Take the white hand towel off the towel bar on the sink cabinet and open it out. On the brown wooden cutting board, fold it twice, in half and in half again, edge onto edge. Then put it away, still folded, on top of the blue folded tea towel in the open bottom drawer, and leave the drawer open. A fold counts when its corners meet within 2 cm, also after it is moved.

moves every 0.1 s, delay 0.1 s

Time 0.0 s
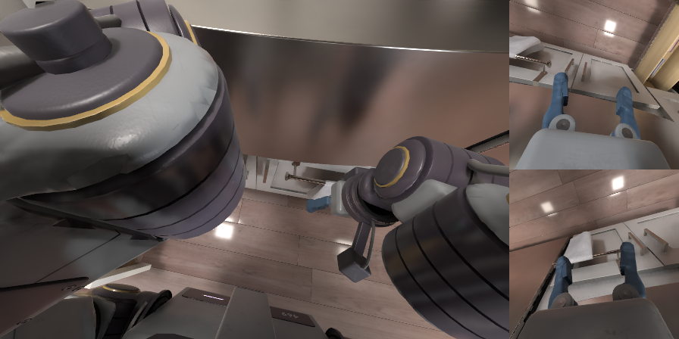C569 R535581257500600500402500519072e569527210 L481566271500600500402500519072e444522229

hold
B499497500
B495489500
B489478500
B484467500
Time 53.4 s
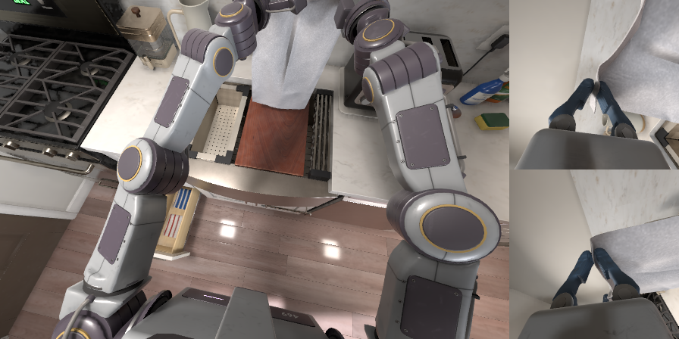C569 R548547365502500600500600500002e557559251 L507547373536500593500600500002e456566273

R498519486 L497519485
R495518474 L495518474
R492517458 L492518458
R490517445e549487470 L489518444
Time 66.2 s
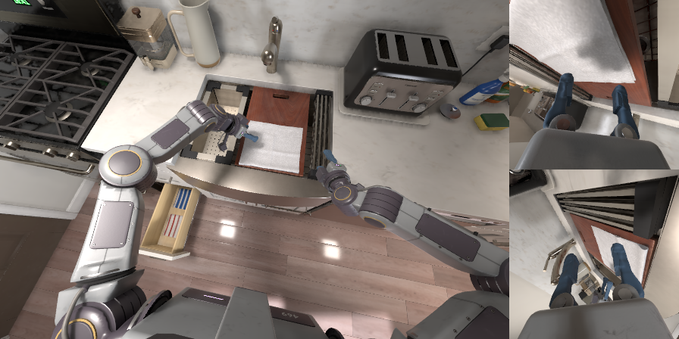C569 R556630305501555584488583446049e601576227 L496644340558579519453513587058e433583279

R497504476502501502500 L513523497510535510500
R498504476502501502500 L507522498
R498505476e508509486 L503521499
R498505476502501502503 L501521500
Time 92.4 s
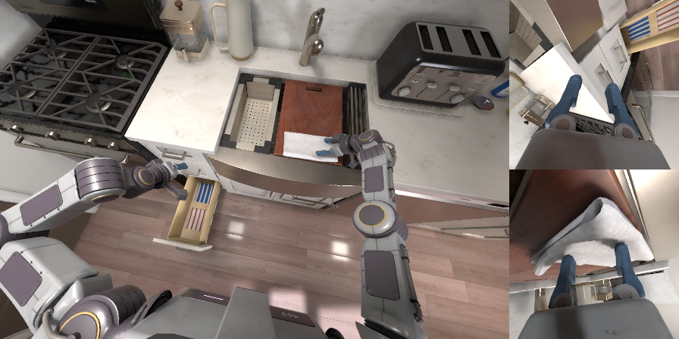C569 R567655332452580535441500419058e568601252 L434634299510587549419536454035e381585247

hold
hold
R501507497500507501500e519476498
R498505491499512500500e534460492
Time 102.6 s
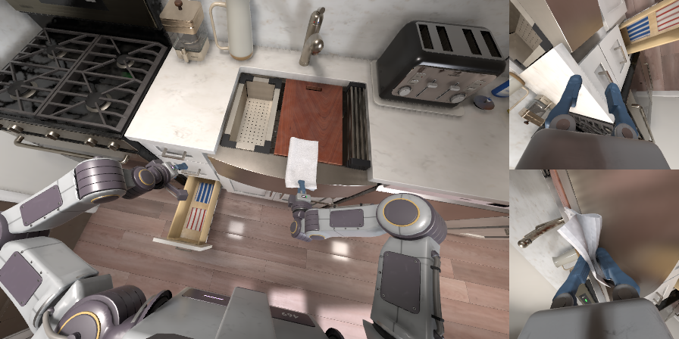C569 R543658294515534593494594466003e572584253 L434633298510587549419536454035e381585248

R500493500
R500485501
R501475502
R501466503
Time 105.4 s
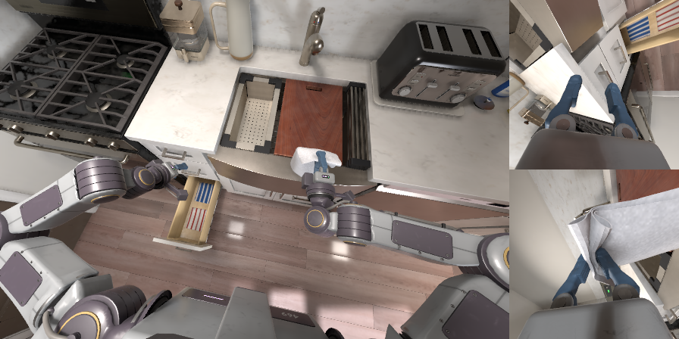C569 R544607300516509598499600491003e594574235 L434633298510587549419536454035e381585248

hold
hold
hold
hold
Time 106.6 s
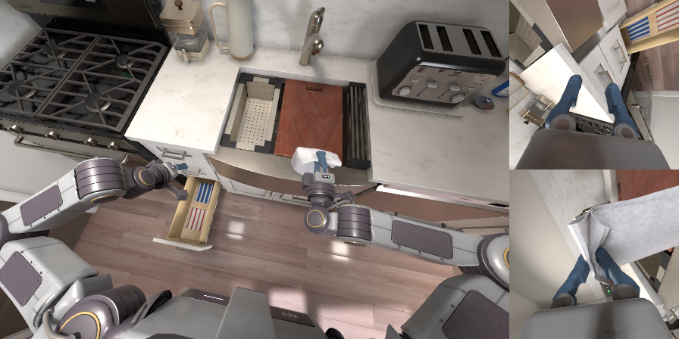C569 R544607300516509598499600491003e594574235 L434633298510587549419536454035e381585248

hold
hold
B500503500
B499509500
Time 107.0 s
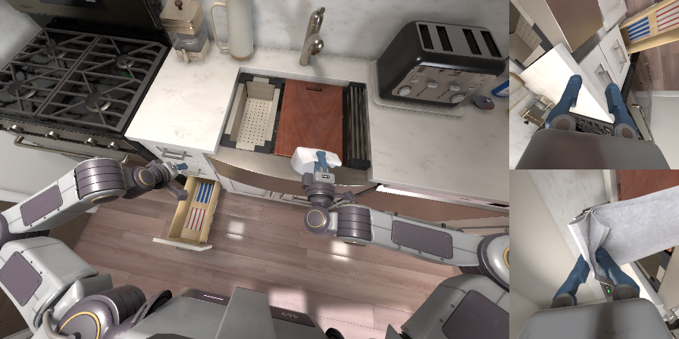C569 R544607300516509598499600491003e594574235 L434633298510587549419536454035e381585248

B497517500
B496525500
B496533500
B495540500
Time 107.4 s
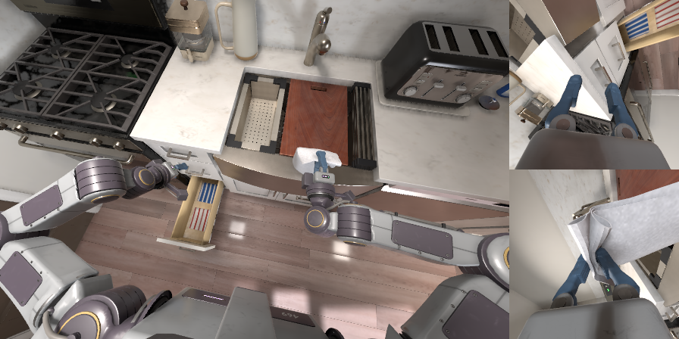C569 R544607300516509598499600491003e596574235 L434634298510587549419536454035e383585248

R499500501 B494546500
B493551500
B492557500
B492562500
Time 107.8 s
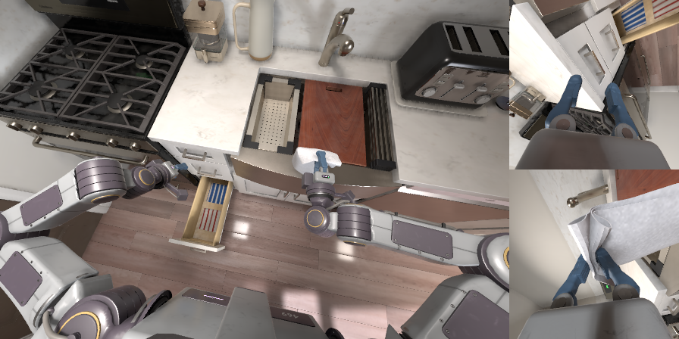C569 R544607300516509598499600491003e597574235 L434633298510587549419536454035e384585247

B491566500
B491570500
B490572500
B490574500
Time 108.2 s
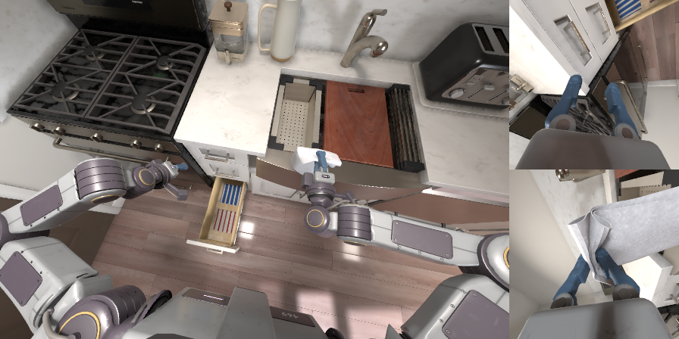C569 R544607300516509598499600491003e598574235 L434634298510587549419536454035e385585247

B490575500
B490576500
B490575500
B490574500
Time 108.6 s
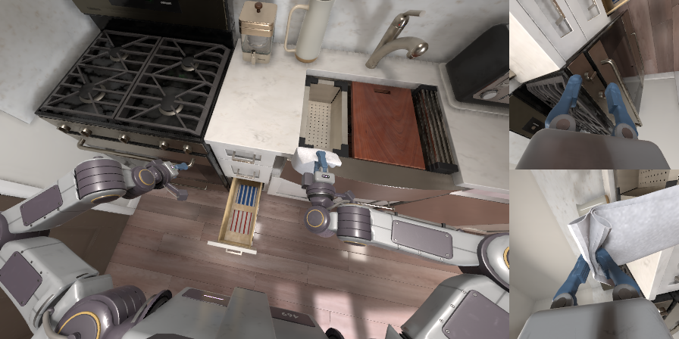C569 R544607300516509598499600491003e598574235 L434633298510587549419536454035e385585247

B491571500
B491568500
B491565500
B492561499
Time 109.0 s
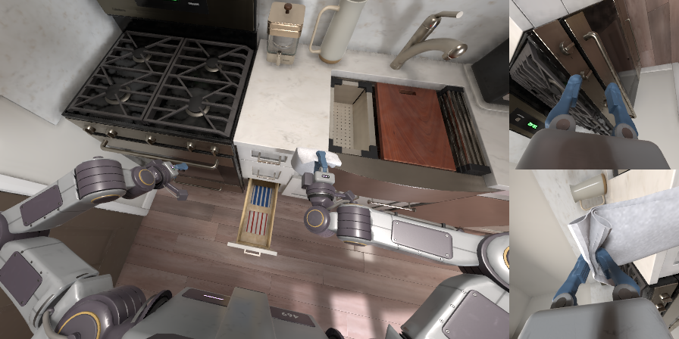C569 R544607300516509598499600491003e598574235 L434633298510587549419536454035e384585247

B493556499
B494550500
B494544500
B495537500
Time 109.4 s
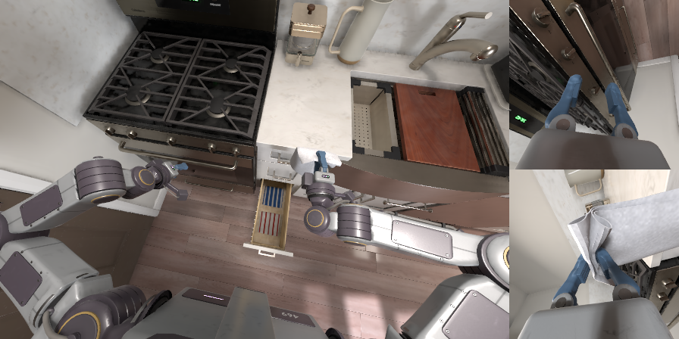C569 R544608300516509598499600491003e597574235 L434633298510587549419536454035e383585247

B496530500
B497522500
B498515500
B499508500
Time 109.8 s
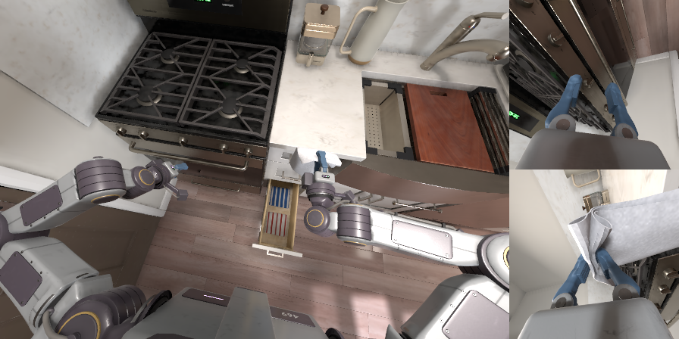C569 R544608300516509598499600491003e594574235 L434633298510587549419536454035e381585248

hold
hold
hold
hold
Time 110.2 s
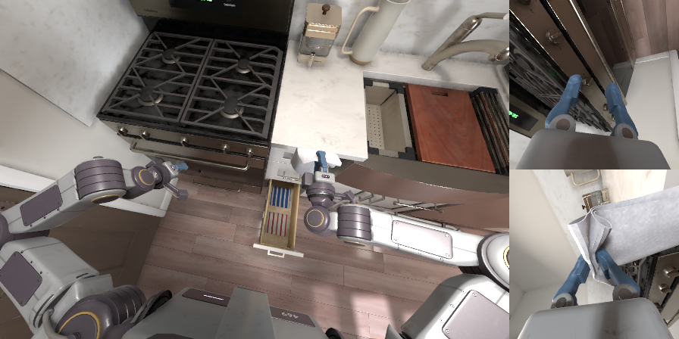C569 R544607300516509598499600491003e594574235 L434633298510587549419536454035e381585248

hold
hold
hold
hold
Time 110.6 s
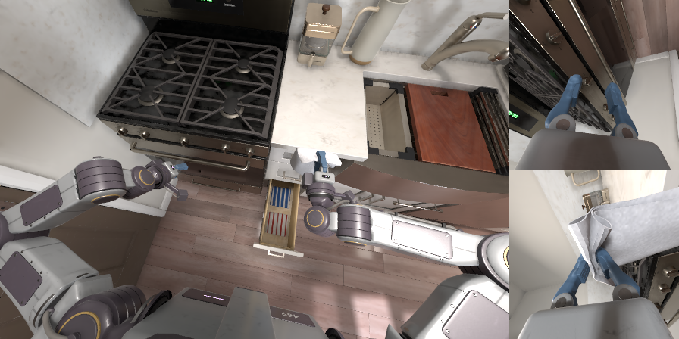C569 R544607300516509598499600491003e594574235 L434633298510587549419536454035e381585248

R500500500
hold
hold
hold
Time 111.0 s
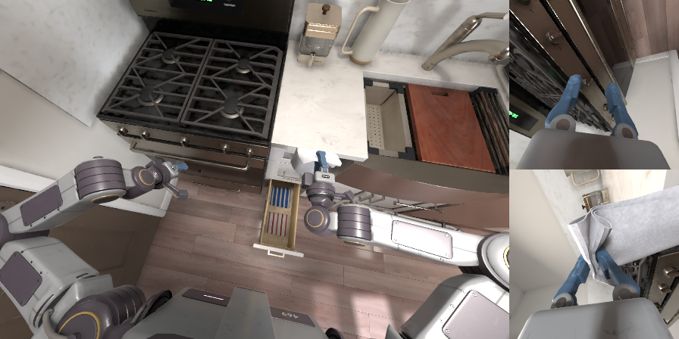C569 R544608300516509598499600491003e594573235 L434633298510587549419536454035e381585248

hold
hold
hold
hold
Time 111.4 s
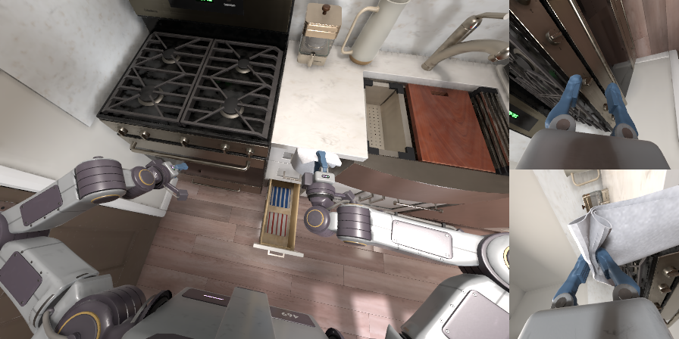C569 R544608300516509598499600491003e594573235 L434633298510587549419536454035e381585248

hold
hold
hold
hold
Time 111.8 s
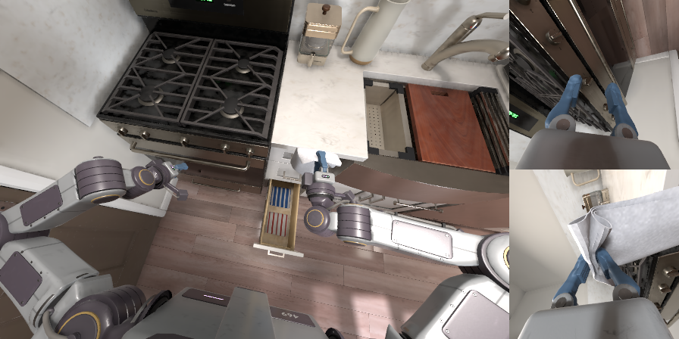C569 R544608300516509598499600491003e594573235 L434633298510587549419536454035e381585248

hold
hold
hold
hold
hold
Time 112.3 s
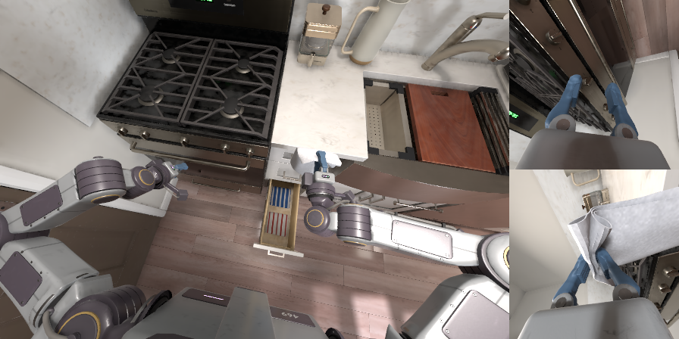C569 R544608300516509598499600491003e594573235 L434633298510587549419536454035e381585248

R500502500e500503500 L500502500
R500506500e500507500 L500506500e500506500
R500512500e500513500 L500512500e500512500
R500518500e500518500 L500518500e500518500
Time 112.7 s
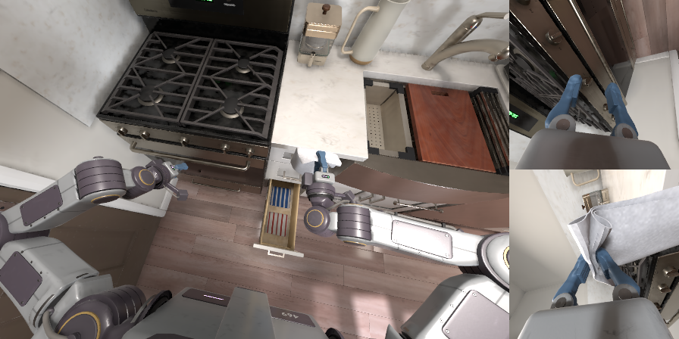C569 R544608300516509598499600491003e594574235 L434633298510587549419536454035e381585248

R500524500e500524500 L500524500e500524500
R500529500e499526501 L500529500e500529500
R500534500e496526503 L500534500e500531499
R500536500e495525504 L500536500e499532499
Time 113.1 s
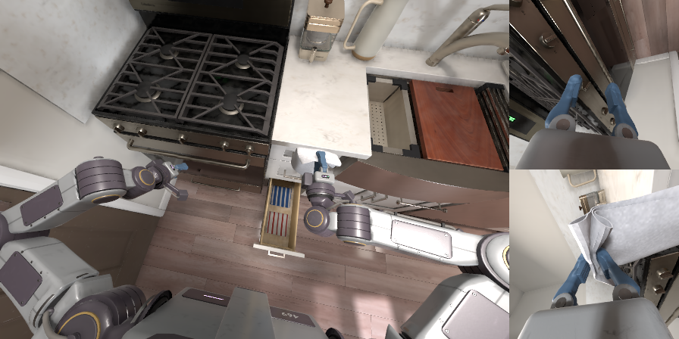C569 R544608300516509598499600491003e594573235 L434634298510587549419536454035e381585248

R500536500e496527503 L500536500e499532499
R500533500e499530501 L500533500e500532499
R500532500e501532500 L500531500e500532500
R500532500e500532500 L500532500e500532500
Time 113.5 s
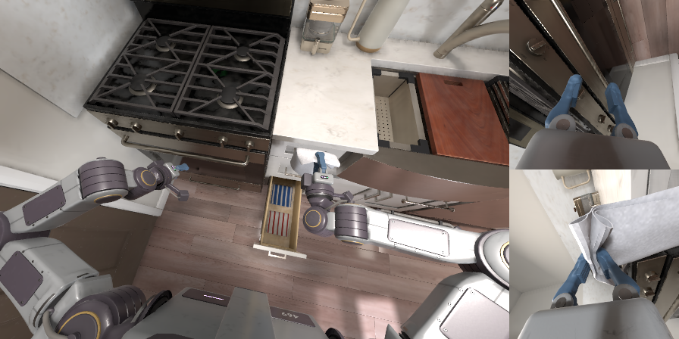C569 R544609300516509598499600491003e593572236 L434635298510587549419536454035e381585247

R500532500e500531500 L500533500e500532500
R500532500e499531501 L500533500e500532500
R500531500e500531500 L500530500e500531500
R500531500e500531500 L500530500e500531500
